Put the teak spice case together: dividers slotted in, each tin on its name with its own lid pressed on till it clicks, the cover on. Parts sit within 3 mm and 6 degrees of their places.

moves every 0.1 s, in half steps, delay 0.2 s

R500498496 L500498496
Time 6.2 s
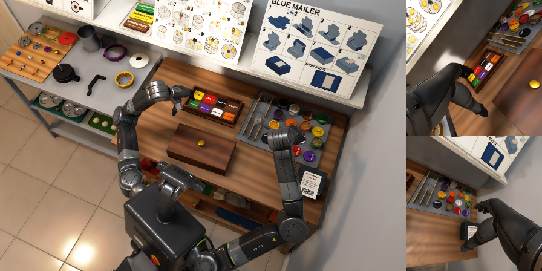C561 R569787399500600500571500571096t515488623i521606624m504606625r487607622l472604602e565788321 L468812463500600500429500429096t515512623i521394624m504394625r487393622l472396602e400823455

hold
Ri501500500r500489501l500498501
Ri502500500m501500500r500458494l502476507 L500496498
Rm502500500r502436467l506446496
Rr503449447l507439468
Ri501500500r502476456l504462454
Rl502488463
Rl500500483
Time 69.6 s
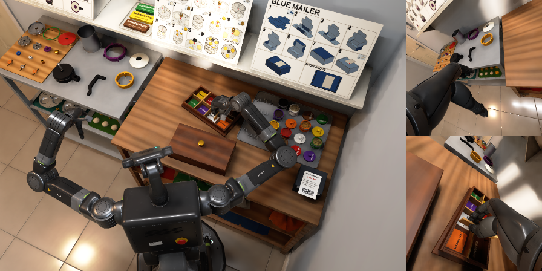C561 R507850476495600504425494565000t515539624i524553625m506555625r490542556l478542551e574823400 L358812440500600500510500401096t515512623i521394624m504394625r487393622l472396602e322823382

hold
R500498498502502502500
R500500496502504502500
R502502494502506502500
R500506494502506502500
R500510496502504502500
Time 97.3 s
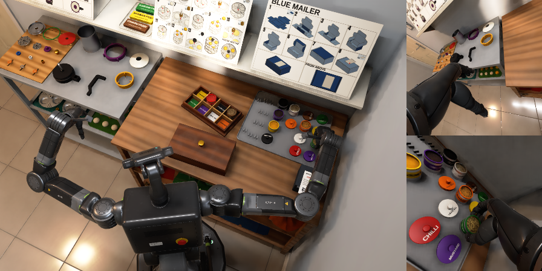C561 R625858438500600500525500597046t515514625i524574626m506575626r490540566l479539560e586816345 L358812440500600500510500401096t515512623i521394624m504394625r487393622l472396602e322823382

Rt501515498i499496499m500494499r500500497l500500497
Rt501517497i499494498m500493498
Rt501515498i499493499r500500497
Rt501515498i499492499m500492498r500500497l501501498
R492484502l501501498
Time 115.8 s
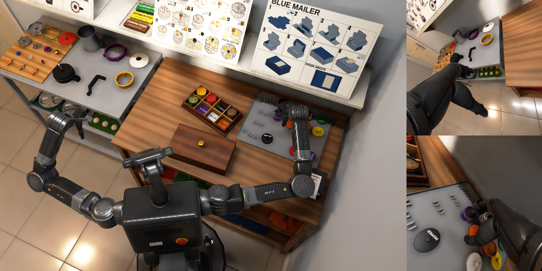C561 R591847464500600500498500600060t515509624i524584626m506584625r490540566l478539559e586819366 L358812440500600500510500401096t515512623i521394624m504394625r487393622l472396602e322823383

R607512481500502500500
R584514498
R556514512
R528508513
hold
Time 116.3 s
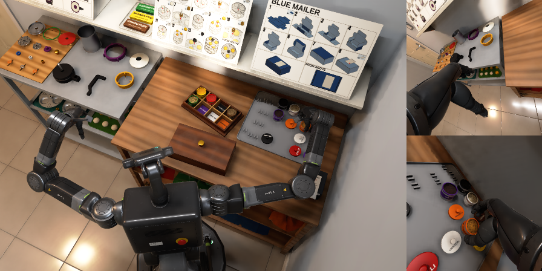C561 R614851461499600500499500600060t515509624i524584626m506584625r490540566l478539559e586820369 L358812440500600500510500401096t515512623i521394624m504394625r487393622l472396602e322823383

hold
hold
hold
R500510498
R500522498
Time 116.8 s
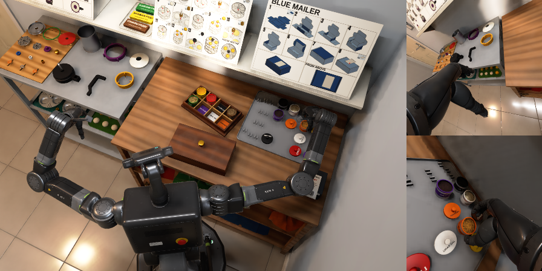C561 R615852462500600500499500600060t515509624i524584626m506584625r490540566l478539559e586821370 L358812440500600500510500401096t515512623i521394624m504394625r487393622l472396602e322823383

R500526498
R498522498
R498514498
hold
hold
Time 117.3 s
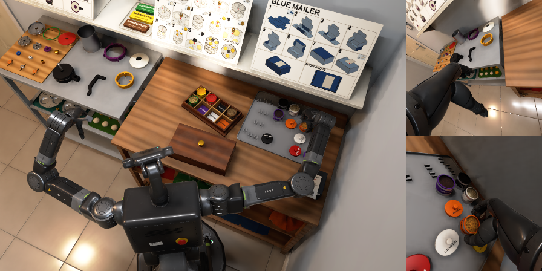C561 R615857462500600500499500600060t515509624i524584626m506584625r490540566l478539559e586821369 L358812440500600500510500401096t515512623i521394624m504394625r487393622l472396602e322823383

hold
Rt500503500i499498500m500497500
Rt500506500i499496500m500495500
Rm500495500
Rt499505500i500496500m500495500
R498496498t499504500i500495500m500495500
Rt500504500i500495500m500495500
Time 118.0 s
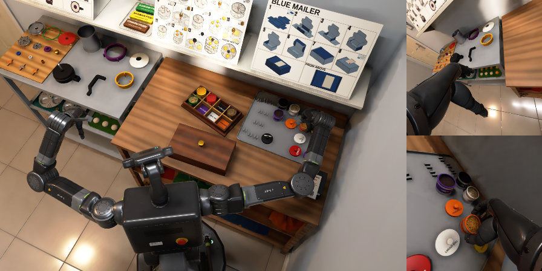C561 R615858462500600500499500600051t516514624i523581626m506579625r490540566l478539559e586821369 L358812440500600500510500401096t515512623i521394624m504394625r487393622l472396602e322823383

Rt500499500i500494500m500500499
Ri500494500m500501500
Rt500504499i500498499m500498499
Rt501511499i500497499m500494499r500501498l501500498
Rt501517498i499495499m500492499r500500497
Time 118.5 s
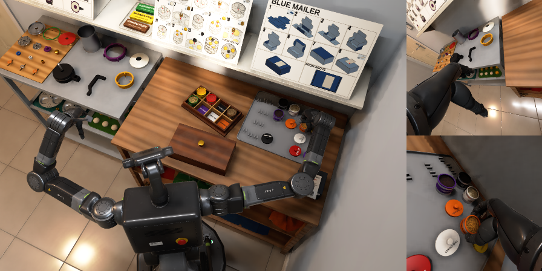C561 R615857462500600500499500600047t515513624i524574626m506577625r490540566l478539559e586821369 L358812440500600500510500401096t515512623i521394624m504394625r487393622l472396602e322823383

Ri499493499m500493499l501500497
R492482498t501515498i499492499m500492499r500500497
R482458499m500492498r500500497l500500498
R458438501l500500498
R428436504r500500497l500500498
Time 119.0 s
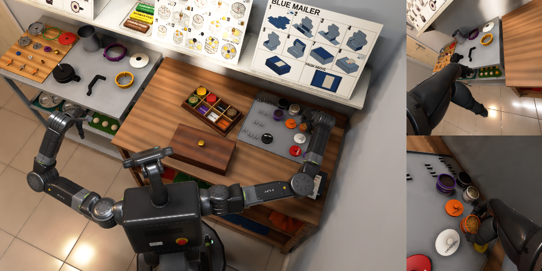C561 R615856462500600500499500600044t515516624i524575626m506575626r490540562l479539556e586821369 L358812440500600500510500401096t515512623i521394624m504394625r487393622l472396602e322823383

R404444505500498500500
R392456505r500501497l500501498
R390468505500498500500
R386474505500498500500
R384480507500496500500r500501499l500501498
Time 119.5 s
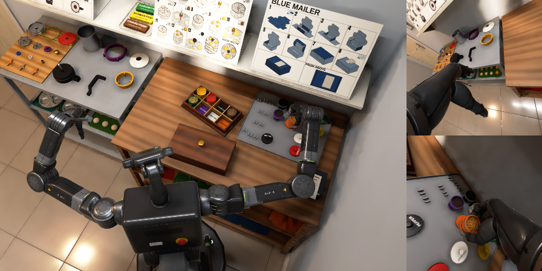C561 R595843464500600500498500600043t515516624i524575626m506575625r490540558l479540553e586819367 L358812440500600500510500401096t515512623i521394624m504394625r487393622l472396602e322823383

R384482507
R386486507
R384488507500498502500r499501499l500501499e495506536
R384490505e491504544
R384492505500496502500e487504550
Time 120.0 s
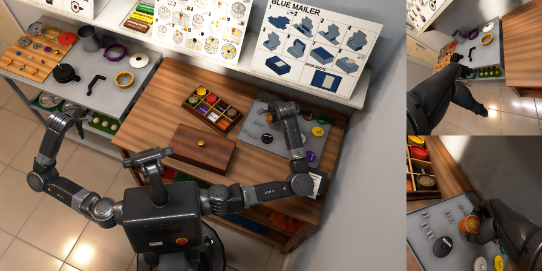C561 R566840466501600500496500600043t515516624i524575626m506575625r490542557l478541551e585821373 L358812440500600500510500401096t515512623i521394624m504394625r487393622l472396602e322823382

R386498505
R384500507
R386502507500498500500
R384506507
R390510505500496500500
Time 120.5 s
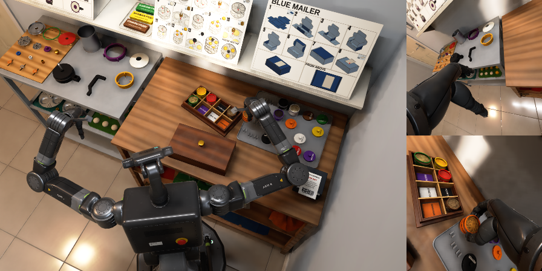C561 R538839468500600500495500600043t515516624i524575626m506575625r490542556l478542551e580823387 L358812440500600500510500401096t515512623i521394624m504394625r487393622l472396602e322823382

R404516503
R428524502e475506541
R460532501
R486526500
R500514498
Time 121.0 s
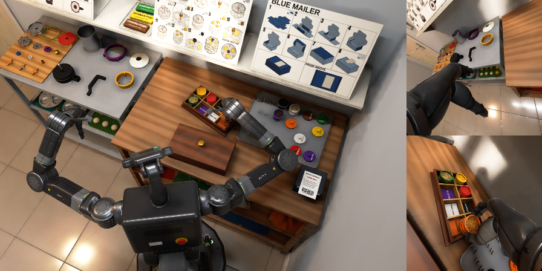C561 R515844470500600500493500600043t515516624i524575626m506575625r490542556l478542551e574825400 L358812440500600500510500401096t515512623i521394624m504394625r487393622l472396602e322823382

hold
hold
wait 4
R502498498
hold
hold
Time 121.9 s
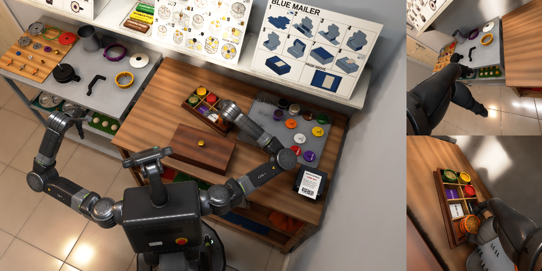C561 R514847470500600500493500600043t515516624i524575626m506575625r490542556l478542551e574826399 L358812440500600500510500401096t515512623i521394624m504394625r487393622l472396602e321823382

R500496498
hold
R500506498
R500524498
R502538498
R502542498
R502532498
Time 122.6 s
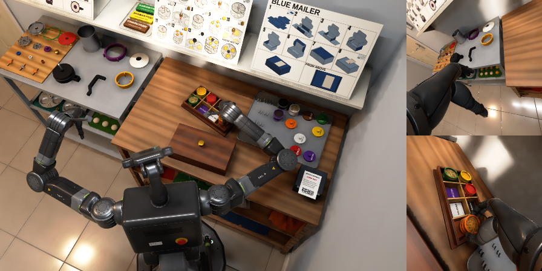C561 R514851470500600500492500600043t515516624i524575626m506575625r490542556l478542551e575827398 L358812440500600500510500401096t515512623i521394624m504394625r487393622l472396602e321823382

R500516498
hold
hold
hold
Rt500508499i500496499m500496499
R500496498t501500500i500499500m500499500
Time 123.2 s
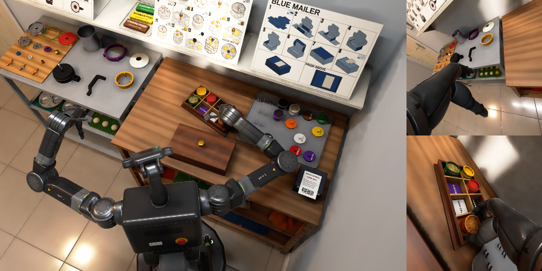C561 R514855470500600500493500600044t515516624i524575625m506575625r490542556l478542551e575829397 L358812440500600500510500401096t515512623i521394624m504394625r487393622l472396602e321823382

Rt500499500i500501500m500501500
R502492498t500499500i500502500m500502500
R504476498t500498500i500503500m500503500
R512460498502502500500t500497500i500503500m500503500
R532458503502510500500t500494500i500507500m500507500r500500503l500498503
R556468508500520500500t500496500r500499504
R574478510500530500500r500497504l501498506
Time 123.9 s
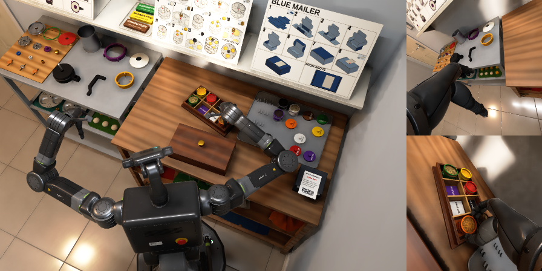C561 R517850470500600501495499600053t515512624i524580626m506580625r490542557l478542551e575827397 L358812440500600500510500401096t515512623i521394624m504394625r487393622l472396602e321823382

R582484510500536500500r500499505l501500504
R584488508500540500500l501500502
R586490510500540500500r500500504l500500502
R584494510500540498500r500500502
R584496510500540498500r500500502l500500502
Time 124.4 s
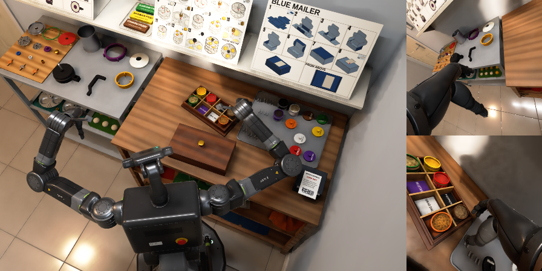C561 R537846473499600500525500597060t515509624i524584626m506584625r490540563l478540557e578825392 L358812440500600500510500401096t515512623i521394624m504394625r487393622l472396602e321823382

R584496510500540500500r500500502e506492488
R584498510500540500500
R584498510500540498500l501499501
R582502510500540498500
R584504510500540498500
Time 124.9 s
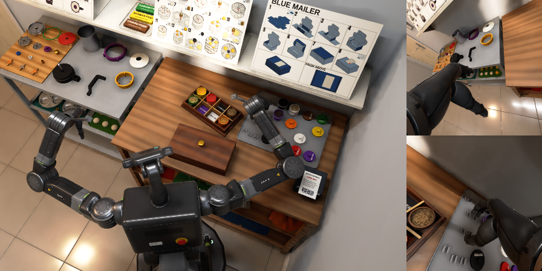C561 R558846476500600500556500583060t515509624i524584626m506584625r490540566l478540559e579824389 L358812440500600500510500401096t515512623i521394624m504394625r487393622l472396602e321823382

R582506510500538500500
R582508510500538500500
R578512510502538498500
R562518506502532498500
R542520503500522498500
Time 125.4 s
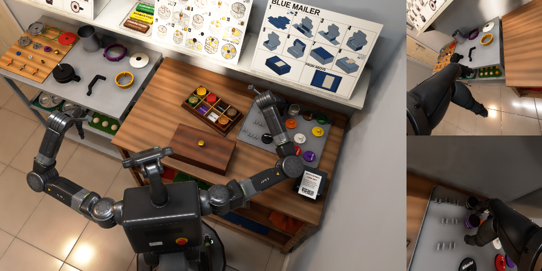C561 R578848479499600500580501560060t515509624i524584626m506584625r490540566l479539559e579825391 L358812440500600500510500401096t515512623i521394624m504394625r487393622l472396602e321823382

R522512501500512498500
hold
hold
hold
hold
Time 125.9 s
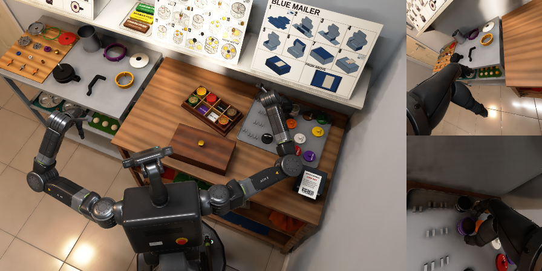C561 R584851479500600500586500551060t515509624i524584626m506584625r490540566l479539559e578826392 L358812440500600500510500401096t515512623i521394624m504394625r487393622l472396602e321823382

hold
R498498498
hold
R498496498
R498496498
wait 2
R498510498
R498522500
R500528500
R500524498
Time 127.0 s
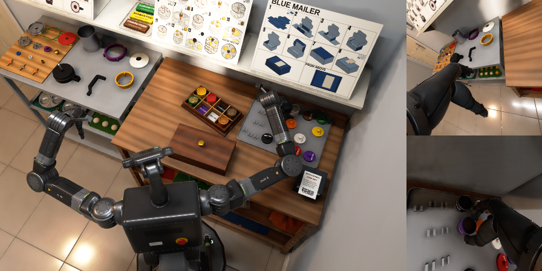C561 R584854479500600500586500551060t515509624i524584626m506584625r490540566l479539559e578826391 L358812440500600500510500401096t515512623i521394624m504394625r487393622l472396602e321823382

hold
R498504498
hold
hold
R500496498
hold
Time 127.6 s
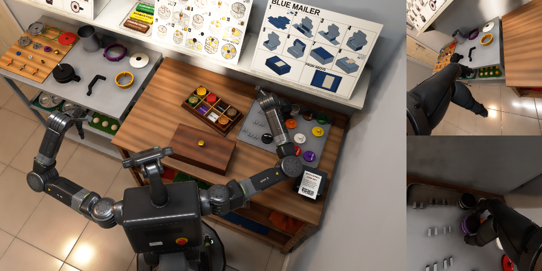C561 R584858479500600500586500551060t515509624i524584626m506584625r490540566l479539559e579827391 L358812440500600500510500401096t515512623i521394624m504394625r487393622l472396602e321823382

hold
hold
R500496498
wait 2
Rt500505500i500495500m500495500
hold
Rt500505500i500495500m500495500
Rt500504500i500495500m500495500
Rt500504500i500495500m500495500
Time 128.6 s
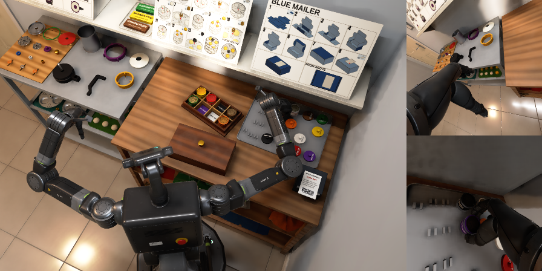C561 R584857479500600500586500551051t515513624i524579626m506579625r490540566l479539559e579827391 L358812440500600500510500401096t515512623i521394624m504394625r487393622l472396602e321823382

Rt500504500i500495500m500495500
Rt500499500i500498500m500500499
Rt500505499i499498499m500498499r500500499
Rt501511498i499495499m500495498r500500497l500500498
Rt501516498i499493499m500493499l501500497
Rr500500497
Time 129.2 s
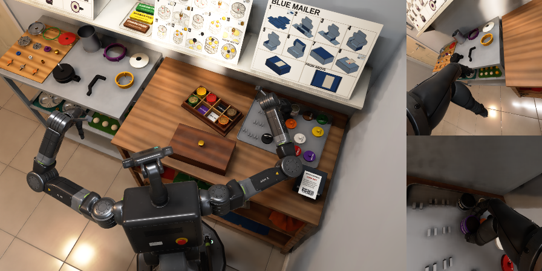C561 R584857479500600500586500551045t515515624i524575625m506576625r490540566l479539559e579827391 L358812440500600500510500401096t515512623i521394624m504394625r487393622l472396602e321823382

Ri499492499m500492499r500500497l501501497
Rt500514498r500500497
Rr500500497l500500498
Rr500500497l500500498
hold
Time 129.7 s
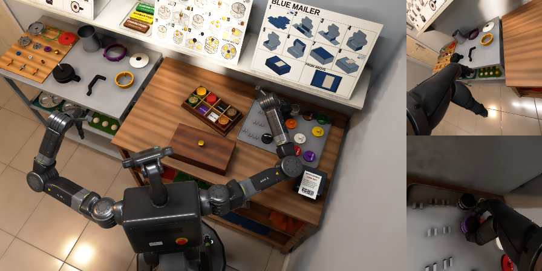C561 R584857479500600500586500551043t515517624i524575625m506575625r490540561l479540555e579827391 L358812440500600500510500401096t515512623i521394624m504394625r487393622l472396602e321823382

Rr500501497l500501498
hold
R498500498
Rr500501499l500501499
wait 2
R486476500r500501499l500501499e496490510
R466454501500504500500
R434442506500508500500
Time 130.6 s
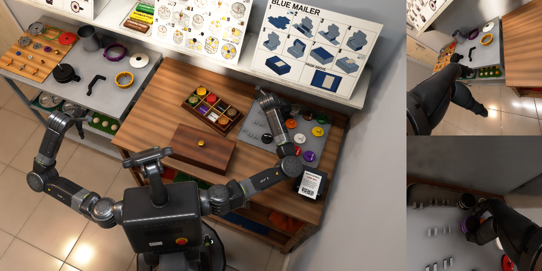C561 R584857479500600500586500551043t515517624i524575625m506575625r490541557l478541551e578827391 L358812440500600500510500401096t515512623i521394624m504394625r487393622l472396602e321823382

R406448509500514500500t501515498r499501499
R388458511500516500500
R382464513500516500500
R386474511500516500500e450474565
R388478511500514500500e454440553
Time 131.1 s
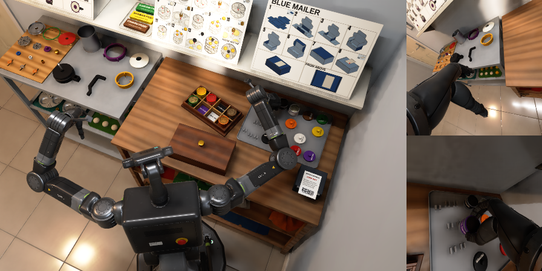C561 R564846482500600500591500542042t515517624i524574625m506575626r490543556l478542551e570826405 L358812440500600500510500401096t515512623i521394624m504394625r487393622l472396602e321823382

R390480511500516500500e453414545
R388482511500516502500e441412546
R384486511500516502500e429424550
R382488511500516500500e417432550
R384490513498516500500e407444549
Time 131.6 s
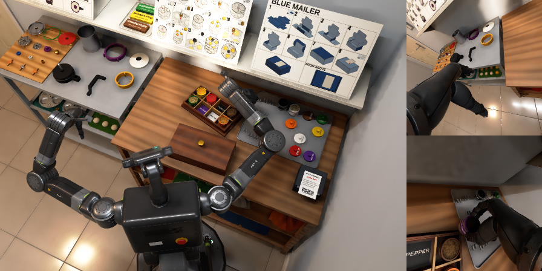C561 R536842486500600500596500530042t515517624i524574625m506575626r490543556l478542551e557808417 L358812440500600500510500401096t515512623i521394624m504394625r487393622l472396602e321823382

R382490513500516500500e399448545
R382496511500516502500e393462543
R382500511500516502500e387472539
R390504511500516502500e387474529
R404514509500514500500e393478519
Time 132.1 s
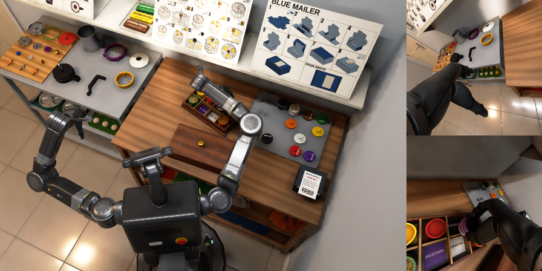C561 R506840489500600500599500516042t515517624i524574625m506575626r490543556l478542551e532796428 L357812440500600500510500401096t515512623i521394624m504394625r487393622l472396602e321823382

R434522506e422482510
R468530501500504500500e458492503
R494524500e482498501
R502508500e492498500
R502500498
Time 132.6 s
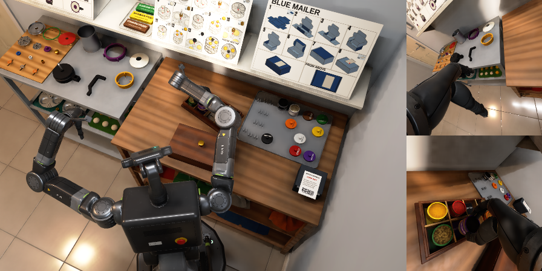C561 R488846491501600499600499507042t515517624i524574625m506575626r490543556l478542551e516792431 L357812440500600500510500401096t515512623i521394624m504394625r487393622l472396602e321823382

hold
hold
hold
hold
R504498498
